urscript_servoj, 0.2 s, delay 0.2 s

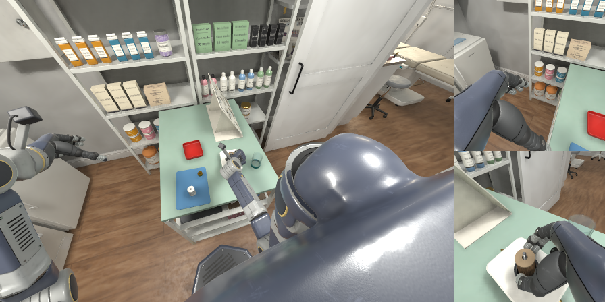R joints 42 -5 -32 91 -43 -51 110, 480 -361 80, 63 -1 -78, -1 -100 0, 41, tips 15 19 124, 23 74 125, 6 75 125, -10 40 67, -21 39 59. L joints 21 48 -30 108 26 -95 59, 560 114 411, 24 -54 -81, -93 -35 -4, 96, tips 15 12 123, 21 -106 124, 4 -106 125, -13 -107 122, -28 -104 102. Torso joints 765. Base. Head -36 52. Camera 94 -45 759, 50 -37 -79, -59 -81 0
servoj([0.7381, -0.0806, -0.5533, 1.5887, -0.7533, -0.8908, 1.9129]) # right
rq_move(146) # right
set_thumb([0.015, 0.019, 0.124]) # right
set_index([0.023, 0.074, 0.125]) # right
set_middle([0.006, 0.075, 0.125]) # right
set_ring([-0.010, 0.040, 0.067]) # right
set_little([-0.021, 0.039, 0.059]) # right
servoj([0.3705, 0.8390, -0.5179, 1.8829, 0.4511, -1.6570, 1.0241]) # left
rq_move(0) # left
set_thumb([0.015, 0.012, 0.123]) # left
set_index([0.021, -0.106, 0.124]) # left
set_middle([0.004, -0.106, 0.125]) # left
set_ring([-0.013, -0.107, 0.122]) # left
set_little([-0.028, -0.104, 0.102]) # left
set_torso([0.765])
set_base([0.000, 0.000, 0.0000])
set_head([-0.6341, 0.9021])

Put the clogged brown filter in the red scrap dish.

rq_move(173) # right
set_thumb([0.015, 0.023, 0.124]) # right
set_index([0.023, 0.068, 0.125]) # right
set_middle([0.006, 0.068, 0.125]) # right
set_little([-0.021, 0.040, 0.059]) # right
set_base([0.000, 0.000, 0.0001])
set_head([-0.6344, 0.9003])
